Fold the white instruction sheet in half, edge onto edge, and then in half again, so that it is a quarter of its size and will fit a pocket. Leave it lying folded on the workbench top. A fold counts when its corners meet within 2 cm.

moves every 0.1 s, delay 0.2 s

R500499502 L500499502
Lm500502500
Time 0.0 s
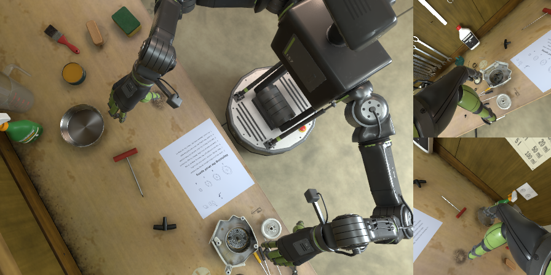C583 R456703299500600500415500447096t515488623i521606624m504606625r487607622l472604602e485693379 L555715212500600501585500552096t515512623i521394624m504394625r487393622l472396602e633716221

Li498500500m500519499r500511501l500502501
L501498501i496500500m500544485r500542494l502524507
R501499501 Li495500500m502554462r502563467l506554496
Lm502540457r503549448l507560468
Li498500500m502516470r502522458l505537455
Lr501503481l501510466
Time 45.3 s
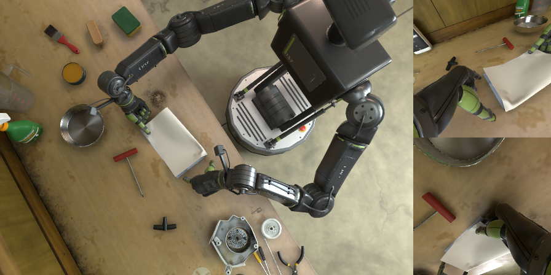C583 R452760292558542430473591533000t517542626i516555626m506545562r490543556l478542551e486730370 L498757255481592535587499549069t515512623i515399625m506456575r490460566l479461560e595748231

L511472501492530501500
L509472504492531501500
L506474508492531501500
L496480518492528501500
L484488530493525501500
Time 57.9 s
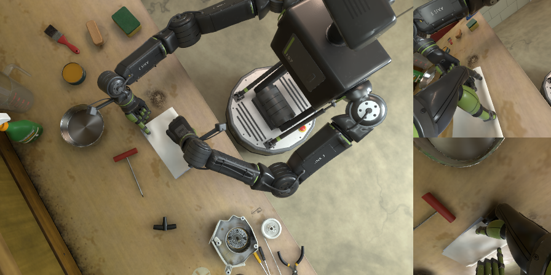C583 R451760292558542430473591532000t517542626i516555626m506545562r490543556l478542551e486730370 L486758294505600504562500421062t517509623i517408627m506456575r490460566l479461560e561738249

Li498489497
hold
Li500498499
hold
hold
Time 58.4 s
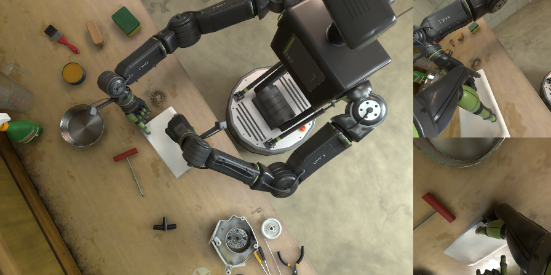C583 R451760292558542430473591533000t517542626i516555626m506545562r490543556l478542551e486730370 L486754294505600504562500421072t515512623i515395624m506456575r490460566l479461560e560736249

R501500501t499516494i502486495m500500502r500500501l500500501 L495509495500501500500
R501498501t499504498i501496498m500499504r500500503l501498502 L490519491500502500500
R501497500t498491499i499507499m500499510r500498508l501497507 L493521493
R502496501t498487498i499511499m500499507r500499506l501498507 L498516498
R501497502t499485498i499512499m500500506r500499503 L501508500
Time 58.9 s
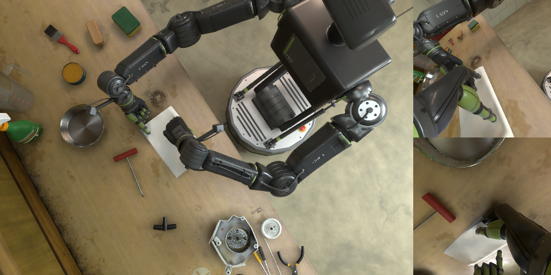C583 R451760292558543430473590533000t517541626i516555626m506544564r490542558l479541552e486730370 L483759292506600504560500420070t515512623i515399625m506456575r490460566l479461560e560738251

R498500505t500492499i499510500m500500504r500500502l500500502
R493501511i499510501m500500503r500500502l500500502 L501503500i500495498
R487500518i498511503r500500502 Li500495498
R484494521i498512503m500501502 Li500495498
R484487521t500498500i498514502r500499501 Lt501500500i500494498
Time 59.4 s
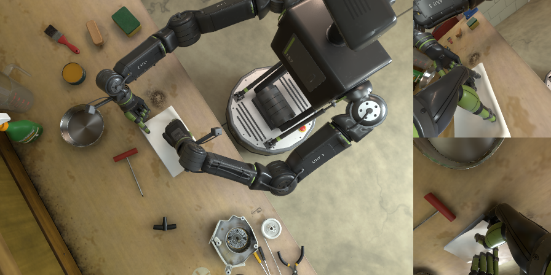C583 R450758295558542430473591532008t515528624i516560623m507543573r490541565l479539559e485728371 L483762292505600505560501420070t514512623i515397625m506456575r490460566l479461560e560739251

R488473518499500501500i499511501
R493462513i500500499 Li500494498
R498472507i501495500 Li500494498
R500489502i501494500
Rt500499501i500498500e501495499 Li500499500
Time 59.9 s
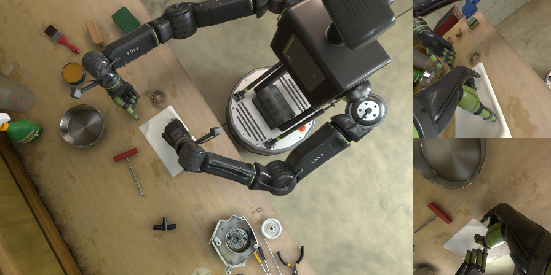C583 R442746304557542430472591532017t515526624i515573626m507544575r490540566l479539560e484719373 L482762292505600504560500420072t515512623i515394623m506456575r490460566l479461560e560739251

R504496502497499503500i500499500 Li500503501
R510492507493498508500
R515490511492498511500 L503502500500499500500i500503501
R516488511491498512500 L503502501500498500500i500503501
R519490512488497514500e502520544 L503502502501495500500
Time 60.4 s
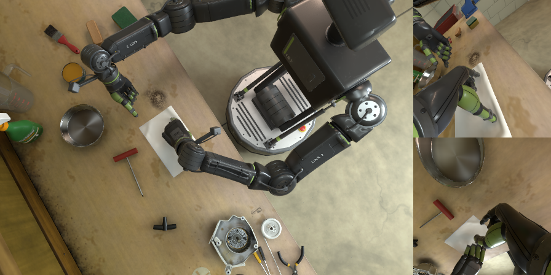C583 R445744306555542428464590526016t515525625i515569626m507544575r490540566l479539560e483725385 L482762292505600504560500420074t515513623i515393623m506456575r490460566l479461560e560739251

R524493513485496517500e507523553 L503502504501491500500i501502501
R528494516483495520500e512525554 L503502506500488499500t501497501
R533494518480494524500e520529556 L503502509500483499500t501496501
R536494521477493527500e528528560 L503502512501479500500t501496501
R538493522476493528500 L503502513501477500500t501496501
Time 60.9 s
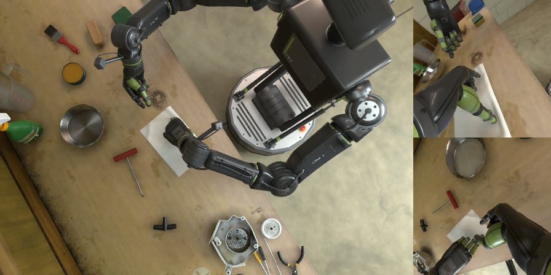C583 R456740313547539421436577500016t515525625i515569626m507544575r490540566l479539560e488738413 L483762294505600506572501430073t515514622i515395624m506456575r490460566l479461560e563742249

R538493521477493529500 L504502513501477499500
R537494520479493530500 L504502513501477500500t502495501
R534495518481494532500 L503502513502477500500t502495501
R531497516483494533500 L503502513502477500500t502495501
R529499515486494533500 L503502514501477500500t503496501
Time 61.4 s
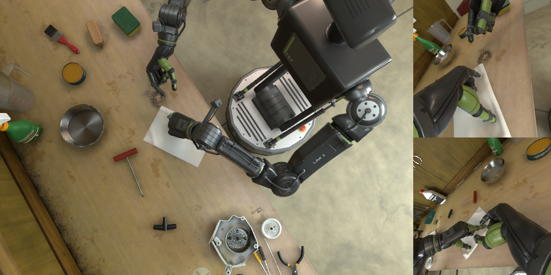C583 R475737324538528412408525469016t515525625i515569626m507544575r490540566l479539560e508742444 L484762301502600509594501466072t514512622i516395624m506456575r490460566l479461560e564745250

R527503515488495533500 L504502514501478501500i499501500
R527507514490496533500 L504502513501479501500t503498500
R527510513492497534500 L504503513501478501500t504498501
R527513514493497535500 L503503513501477501500i500499500e490503515
R526517513496497536500 L504502514501477501500t504497501e489500516
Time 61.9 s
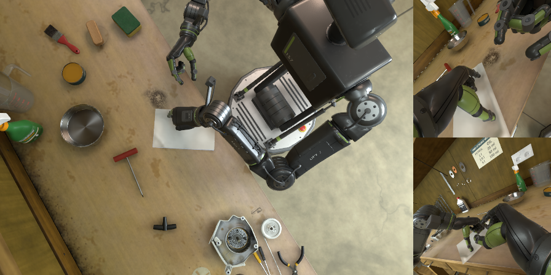C583 R490738333528530409417459462016t515525625i515569626m507544575r490540566l479539560e523738457 L485762308499599511600501506069t515510623i515396624m506456575r490460566l479461560e560747256

R524521511499497537500 L504502514501477501500i501498500e488494514
R522525511501497537500e507492506 L503502513501478501500e487488511
R519530513503497536500e505489506 L502502511501480501500t503499500e488486510
R515532515505497533500e503486505 L502498507500487501500e490487507
R512532516506497528500e501485505 L501493503t502499500e494487501
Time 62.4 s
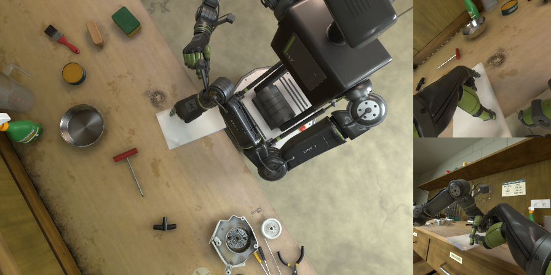C583 R502750340508539408465415461016t515525625i515569626m507544575r490540566l479539560e530737462 L486762315494599512589499545068t516509623i516395624m506456575r490460566l479461560e553742263

R507523511505498518500 L501486499500502501500t499502500e497483493
R503509504503499507500 L502479497501509500500t497504500e500477486
L503482494503520499500e508478476
L503490492504531499500e516489471
L503497491504538499500t499500500e520501473
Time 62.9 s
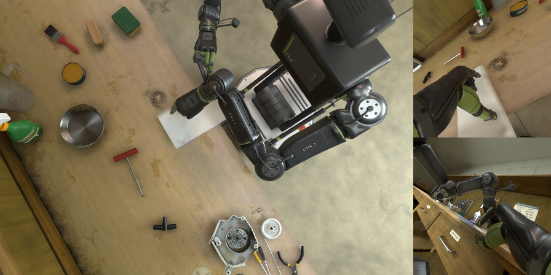C583 R506761346495546412497411454016t515525625i515569626m507544575r490540566l479539560e531733463 L486756316495599513590499543071t516512623i516396624m506456575r490460566l479461560e553733257

L503499491505541499500
L503499491505541499500
L503499491505541499500
L503499491505542499500
L503499492504541500500
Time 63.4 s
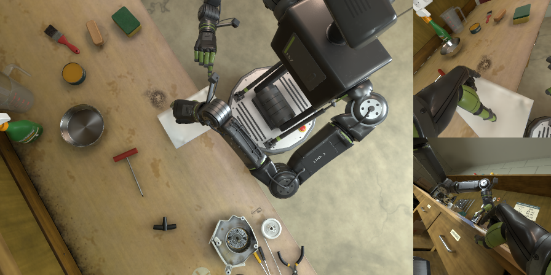C583 R506762345495547412497412453016t515525625i515569626m507544575r490540566l479539560e531732463 L488755312509598519596496473071t515512623i516396624m506456575r490460566l479461560e561734248

L503499493504538500500
L504498494504534499500
L503498496502523500500
hold
L502499499500502500500
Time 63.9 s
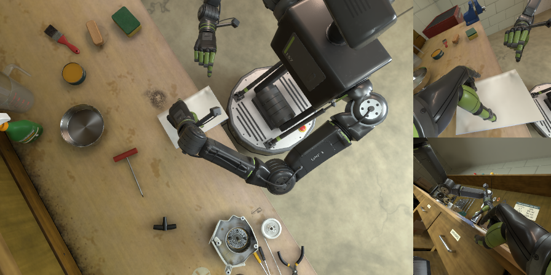C583 R506762346495547412497412453016t515525625i515569626m507544575r490540566l479539560e531732463 L490754308523596515556500417071t515512623i516396624m506456575r490460566l479461560e556732254

hold
hold
hold
hold
hold
hold
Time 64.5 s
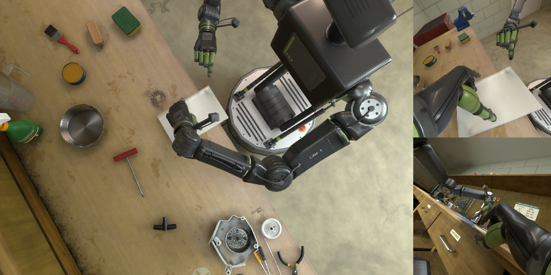C583 R506762346495547412497412453016t515525625i515569626m507544575r490540566l479539560e531732463 L490754308524596515553500415071t515512623i516396624m506456575r490460566l479461560e555732254

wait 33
R500500491 L500506499501501499500
R498501483 L498512498501502498500
R496501479 L498515498501501498500
R497501478 L499514499501501499500
R499501478 L501511500
R500500480 L501507500500500500500
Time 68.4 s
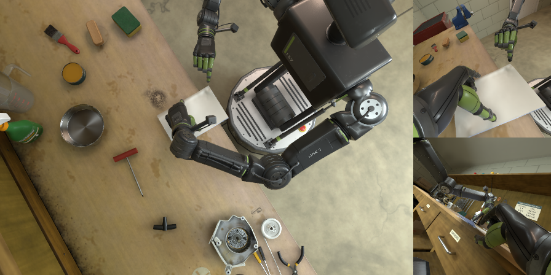C583 R504762338496547412497412453016t515525625i515569626m507544575r490540566l479539560e527741458 L489760307526595516551500414071t515512623i516396624m506456575r490460566l479461560e555735256

R501499483e492513490 L501504500
R501500487e492508492 Li499499499
R500500493e496504496
Re499501499 Li499498499
L502503499
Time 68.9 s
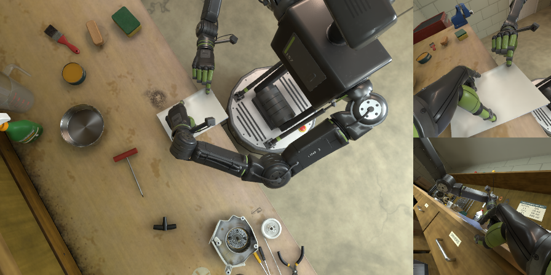C583 R504763329496547412497412453016t515525625i515569626m507544575r490540566l479539560e523748453 L489762307526595516551501414071t515512623i516396624m506456575r490460566l479461560e555736256

Rt500506500i500493500 Li498496498
hold
Rt500506499i500492499 Li498496498
Rt500506499i501492499
Rt500505500i501494500 Li498495498
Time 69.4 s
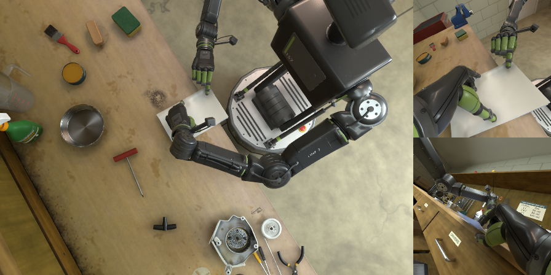C583 R504763329496547412497412453007t515530625i515562626m507544575r490540566l479539560e523748453 L489762307526595516551501414071t515512623i515396624m506456575r490460566l479461560e555736256

Ri501495500
Rt500503500i501495500
Rt500505500i501495500
Ri500495500 Li500499499
Rt499505500i500494499 Lt499500499
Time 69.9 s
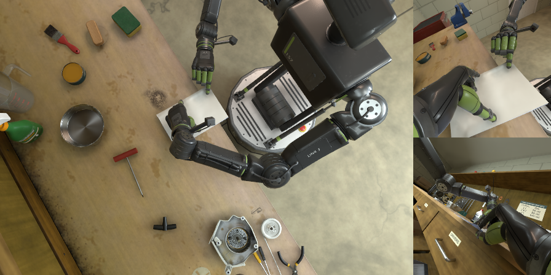C583 R504763329496547412497412453000t515537624i517554626m507544575r490540566l479539560e523748453 L489762307527595516550500414073t515512623i514393623m506456575r490460566l479461560e555736256

Rt500505500i501494498 Li500499500
Rt500507499
Rt500505498i500497499 Lt499498501i500501501
Rt501509496i501491497m500500498r500500499l500500498 Lt500496501
Rt501514495i502486495m500500497r500500497 Lt500495501i501502501
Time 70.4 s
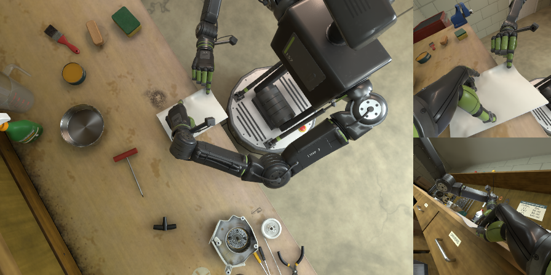C583 R504763329496547412497412453000t515539625i517553626m507544575r490540566l479539560e523748453 L489762307526595516551500414073t515512622i515392623m506456575r490460566l479461560e555736256

Rt502516494i503485494m500500497l501500497 Li501502501
Rm500500497r500500497 Li500503501
Rt501517494m500500497r500500497l501501497
Rm500500497r500500497 Li500504501
Rm500500497r500500497l500500498
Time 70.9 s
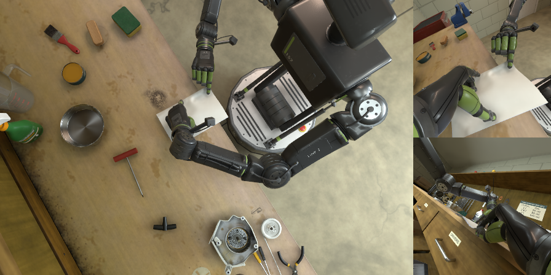C583 R504763329496547412497412453000t516538625i520551626m507544570r490540562l479540556e523747453 L489762307527595516551500414071t516510623i516392623m506456575r490460566l479461560e555736256

Rm500500497r500501497l500500498
Rm500500497l500500498
Rm500500497r500501498l500501498 Li499504502
Rm500500497l500501498 Lt499497501
Rm500501498r499501498
Rl500501499
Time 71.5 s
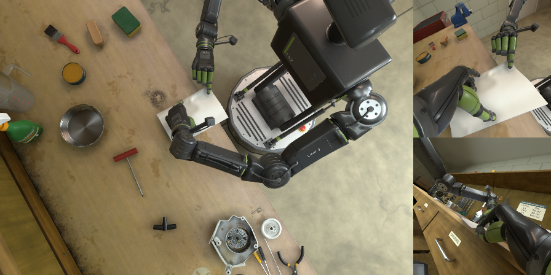C583 R504763329496547412497412453000t517538625i520551626m507544565r490541558l479541552e523748453 L489762307526595516551500414070t516510623i516394623m506456575r490460566l479461560e555736256

Rm500501499r500501499
Rr500502499
Lt499498500
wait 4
Li499504501
Li499505501
hold
Li499505501
Li499506501
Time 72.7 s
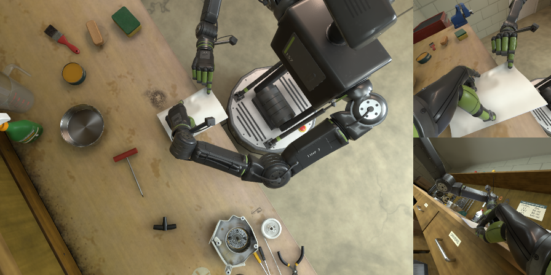C583 R504763329496547412497412453000t517538625i520551626m507545563r490543555l478542551e523748453 L489762307526595516551500414069t515510623i515395624m506456575r490460566l479461560e555736256

Li500507502
Li500507502
Li500508502
Li500509502
Li500509502
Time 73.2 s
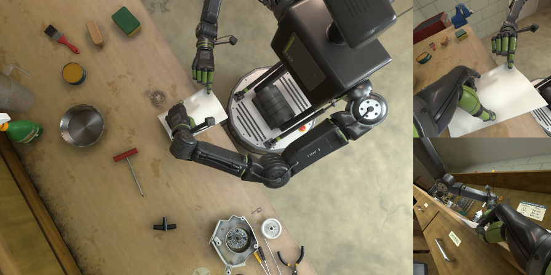C583 R504763329496547412497412453000t517538625i520551626m507545563r490543555l478542551e523748453 L489762307526595516551501414067t515509623i515398624m506456575r490460566l479461560e555736256

L502503499i500509502
Li500509502
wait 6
Li501507502
hold
Lt500499500
hold
